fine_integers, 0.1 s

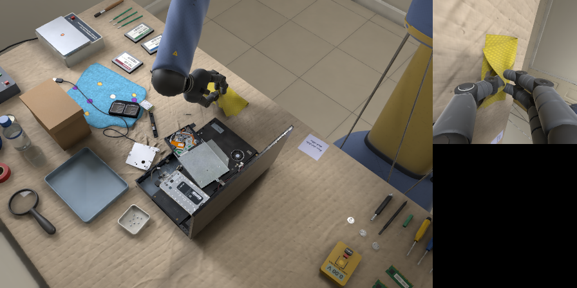R 570 -535 41, -71 4 -71, -70 -11 70, 0, tips 0 -11 176, 15 6 174, -15 5 174. Camera 1180 73 1009, -39 -39 -83, -71 70 0
57019,-53474,4104,18620,-17011,-8098,0,0,-1144,17616,1517,570,17416,-1517,476,17433

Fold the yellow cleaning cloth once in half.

57018,-53445,4109,18752,-17205,-7748,1342,0,-2143,17616,1517,2070,17816,-1517,2075,17832
